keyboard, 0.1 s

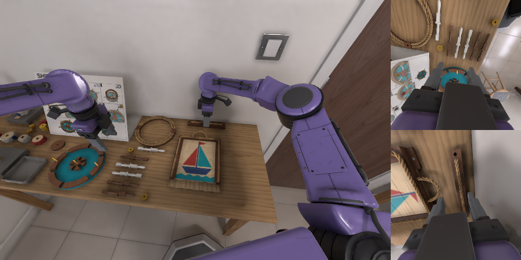R 58 532 537, 0 100 -1, 13 1 99, 56. L -308 412 317, 0 100 0, -11 0 -99, 59. Base. Camera 594, 0 75 66, 100 0 0

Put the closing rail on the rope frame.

R> d1 f3 w1
